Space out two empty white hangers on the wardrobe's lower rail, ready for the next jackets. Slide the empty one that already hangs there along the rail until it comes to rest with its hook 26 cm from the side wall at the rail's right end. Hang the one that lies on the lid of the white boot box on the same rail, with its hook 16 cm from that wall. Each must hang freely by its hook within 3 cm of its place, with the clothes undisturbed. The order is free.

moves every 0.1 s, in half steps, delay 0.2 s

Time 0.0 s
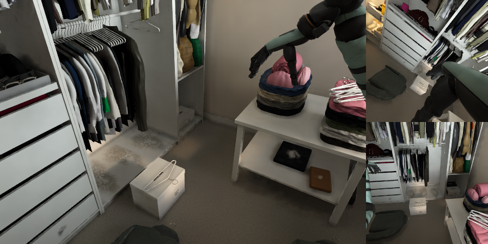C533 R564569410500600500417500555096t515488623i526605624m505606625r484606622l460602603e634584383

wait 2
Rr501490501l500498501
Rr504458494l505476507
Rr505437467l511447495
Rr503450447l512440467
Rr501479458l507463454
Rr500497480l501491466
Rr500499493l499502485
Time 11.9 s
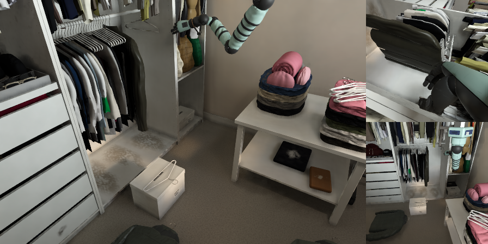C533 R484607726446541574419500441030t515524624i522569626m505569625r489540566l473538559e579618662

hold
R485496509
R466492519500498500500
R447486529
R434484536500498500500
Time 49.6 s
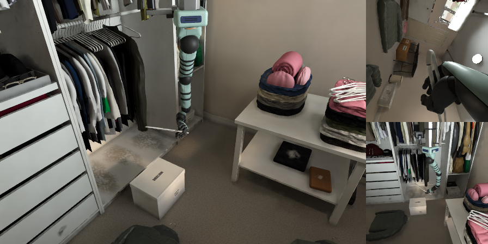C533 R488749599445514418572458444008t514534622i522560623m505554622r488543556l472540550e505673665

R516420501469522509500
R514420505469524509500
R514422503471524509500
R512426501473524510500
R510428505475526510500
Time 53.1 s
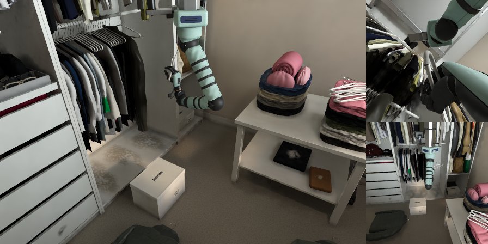C533 R468650648432457559541411482007t514533622i522558623m505553623r488543556l472540550e546674568

R495492510498498502500e501504510
R495492508t501508499e507506517
R497492512498498502500e506506519
R495492514498498502500e479506490
R495490512498498502500e438506452
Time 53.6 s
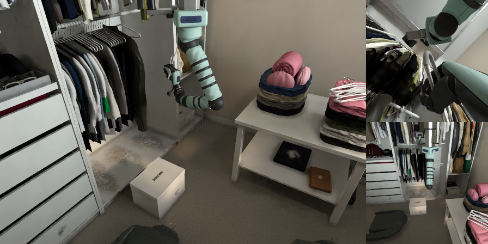C533 R467648650432457559543411484009t514532623i522559623m505553623r488543555l472540550e548675573

R495490510498498502500t501510498i500495499m500498499e413506438
R497488512500496502500t501512497i500494499m500497499e402506449
R491474527500490502500t502514496i500493498m500496498
R484458545498482502500t502515496i500492497
R481450556496478502500m500496498
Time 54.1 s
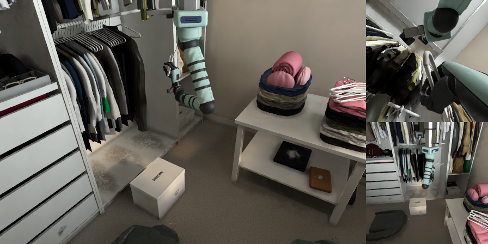C533 R466643655430456556546412488008t514533622i522559624m505553623r488543555l472540550e526678562

R481446558496474498500t501512497i500494498
R481444558497470494500
R479448554497468490500
R481454551497468484500
R484462545496468480500
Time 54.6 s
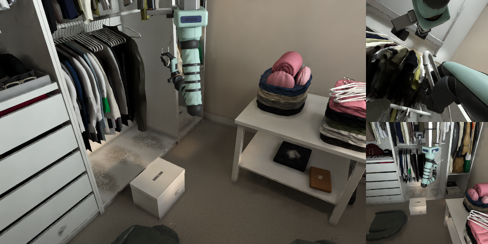C533 R460629670416460537544410503004t515535621i521557622m505552622r488543555l472540550e511687578

R484468541494470477500
R487472537492472477500
R487474533492474475500
R487476533492476473500
R487478535492478473500t500508498i500496499m500498499
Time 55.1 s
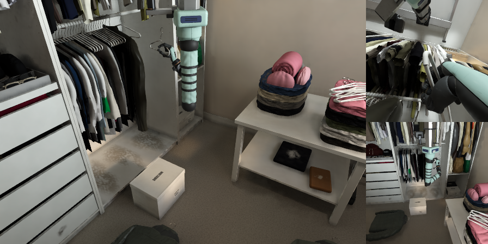C533 R455622680403479515524404517004t515535621i521557622m505552622r488543555l472540550e507692605

R472478538496484482500t500510498i500495499m500497499
R454476544501492490500i500494499
R440476545504498498500
R436476544508500505500t501511497i500493498
R436478542509502509500
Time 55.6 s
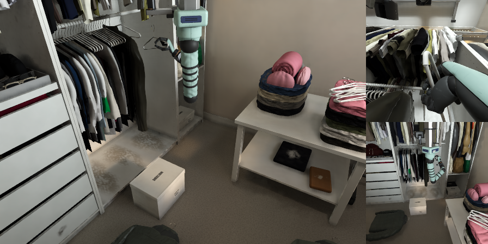C533 R445615691400496500504402521006t514534622i521558623m505552622r488543555l472540550e509690630

R436480542507504509500
R438480543507504507500
R440480541507502507500
R453484532505502507500
R470490519504502504500t501508499i500496499
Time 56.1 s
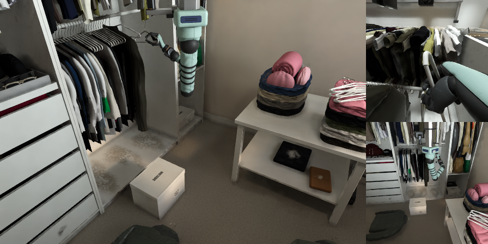C533 R429610702401490501510402514004t514535621i521557623m505552622r488543555l472540550e501685644

R487496509t501506500m500498500
Rt501504500i500498500m500500501
Rt501506499i500497499
Ri500496499
Rm500498499
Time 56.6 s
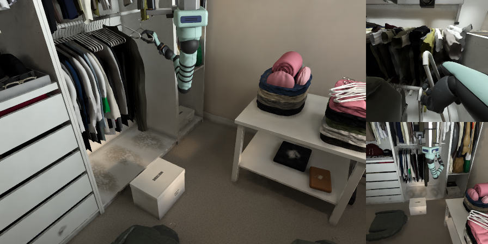C533 R423608706401487501513402512009t515532623i522559623m505553623r488543555l472540550e499683647

Rt500507499
R497496506502500500500
R492488519504500502500
R481478528506498505500
R467470527507496509500
R458464524509494511500
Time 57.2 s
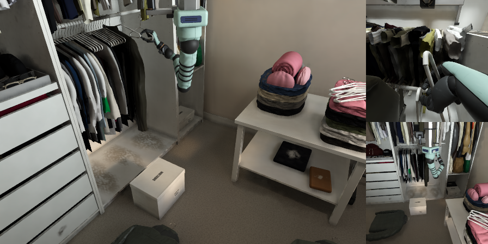C533 R421605709401485500515402510009t514532623i522559623m505553623r488543555l472540550e497681651

R456462524509494511500
R457464526509496509500
R460470524509496509500
R466478525507498507500
R472488524506500505500
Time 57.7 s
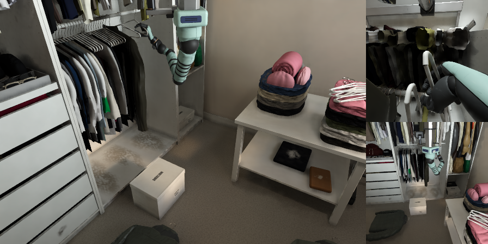C533 R409595717403475493524403502009t514532623i522559623m505553623r488543555l472540550e488671664

R478496520504500504500
R480500518504500502500
R480500518
R480500520502500502500
R482502518502500502500
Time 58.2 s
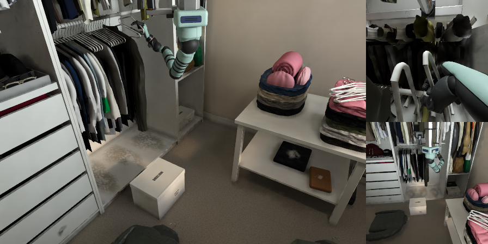C533 R403594722404473492527404498009t514532623i522559623m505553623r488543555l472540550e483664671

R484506517502502500500t501508498i500497499
R487510511
R489512509500500498500t501510497i500496499m500497498
R489512509500498496500t501511498i500494499m500495498
R493514509501498492500t501512497i500493498m500495497
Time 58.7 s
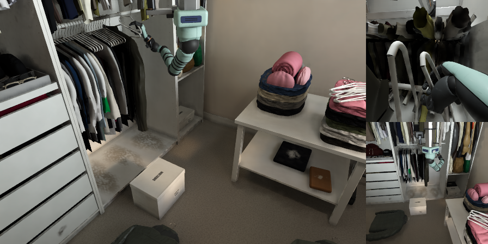C533 R399596726404473493527404497006t515534622i522558623m505553622r488543555l472540550e481660674

R497518508499498490500m500496498
R502518504499498488500
R506516503499500488500t501509498i500495499m500498500
R510514501501500488500t501510498i500494499m500497500
R512514499501498488500i500494499
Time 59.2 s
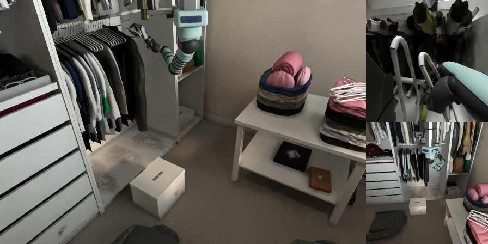C533 R399601727402481492519402498004t515535621i521557623m505551622r488543555l472540550e483659675

R512510499501498488500m500496498
R508508499501500492500i500495498
R504504498500500496500
hold
Ri500494499m500498500
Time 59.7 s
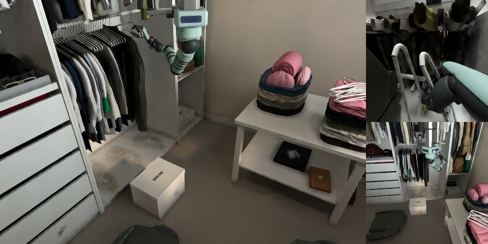C533 R401604727401489491511401498004t515535622i521557622m505551622r488543555l472540550e486660676

hold
Rt501506499i500497500m500499500
Rt500501500i500499499m500499499
Rt500499500i500500499m500500499
Ri500500499
Rt500501500m500501500
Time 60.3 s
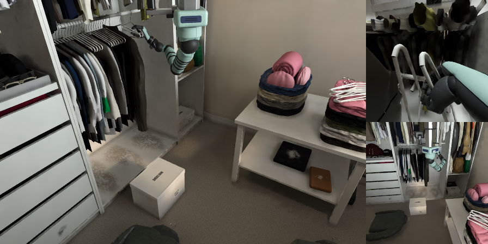C533 R402604727401489491511401497010t515531622i522559622m505553622r488543555l472540550e486660676

Rt500501500i500501500m500501500
Rt500497500i500504500m500505500
Rt500491501i501513502m500516502r500498504l500498504
Rt500484502i502520503m500522503r500497507l500499505
Rt500483502i502524502m500520503r500499506l500499506
Rt500486501i502517500m500515501r500499507l500499505
Rt500489500m500512500l500499504
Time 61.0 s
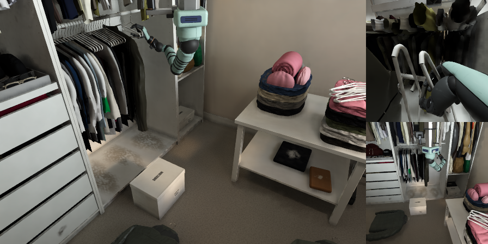C533 R402604727401489491511401497040t515519624i523576625m505571624r489541560l473539554e486660676

Rt500490500i501506500m500511500
Rt501490500i501507500m500511500
Rt501489500i501509500m500511500
Rt500493500i501506500
Rt500497500i500502500
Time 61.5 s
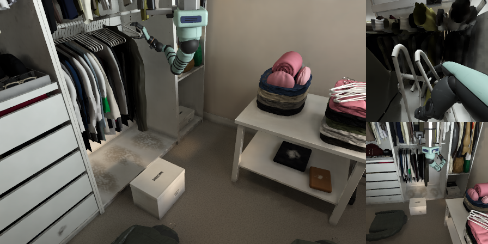C533 R401604727401489491511401497080t515499624i525596625m505593625r489540566l473538559e486660676

Ri500498500
Rt500501500
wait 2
R502500500
R504500500
R504500498
R504500498
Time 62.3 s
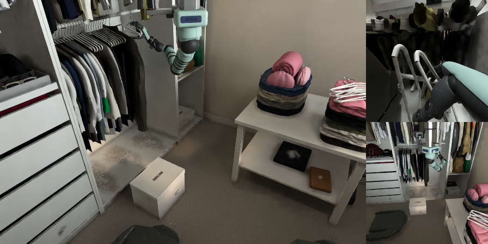C533 R402603727401489491511401497085t515497624i525596625m505597625r489540566l473538559e486660676

hold
R502500500
R504500498
R510500497
R523500492
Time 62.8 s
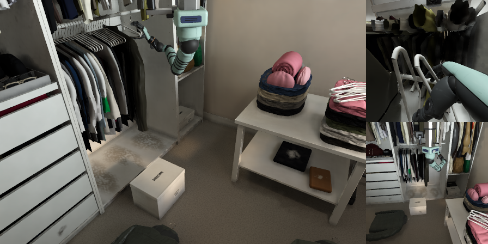C533 R403603727401489491511401497085t515497624i525596625m505597625r489540566l473538559e487661675

R535502485
R548504480
R554504479
R554504479
R554502479
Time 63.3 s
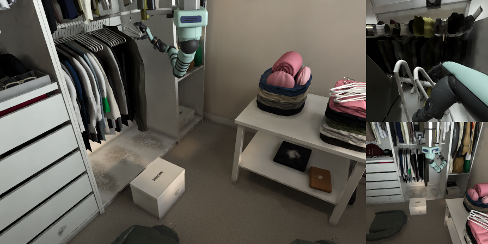C533 R412604723401489492511401497085t515497624i525596625m505597625r489540566l473538559e493667671

R557502475500500502500
R559506471500502502500
R562510463500506500500
R566510458500508500500
R571512450500510500500
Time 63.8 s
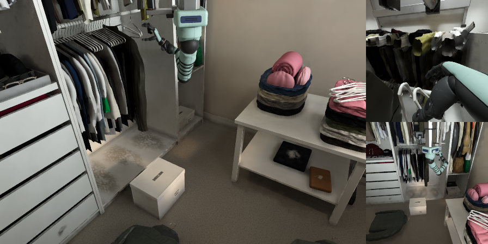C533 R430606715401489494511401497085t515497624i525596625m505597625r489540566l473538559e501675662

R571514446500512500500
R571516444500514502500
R567516446500514502500
R563514449500512500500
R552510459500508500500
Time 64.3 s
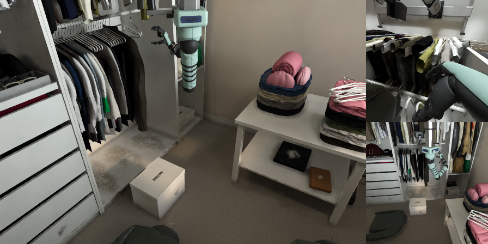C533 R447609702401489506511401496085t515497624i525596625m505597625r489540566l473538559e510686642

R535506473500506500500
R517504486
hold
hold
hold
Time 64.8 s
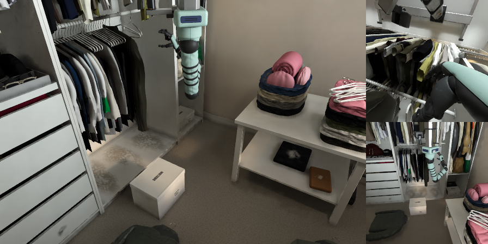C533 R458611694401489513510401496085t515497624i525596625m505597625r489540566l473538559e512689633

hold
hold
hold
hold
hold
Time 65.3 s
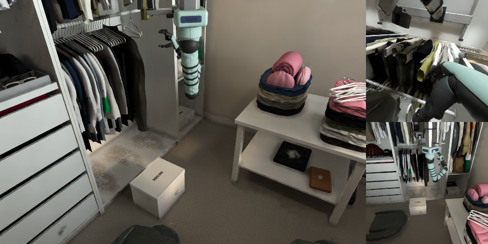C533 R458611694401489512510401496085t515497624i525596625m505597625r489540566l473538559e512689633

hold
hold
hold
hold
hold
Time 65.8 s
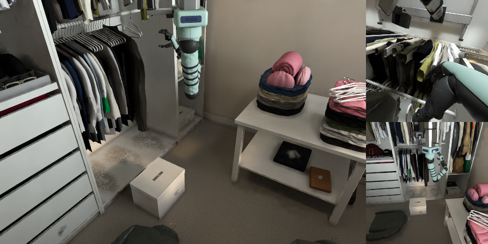C533 R458611694401489512510401496085t515497624i525596625m505597625r489540566l473538559e512689633

done
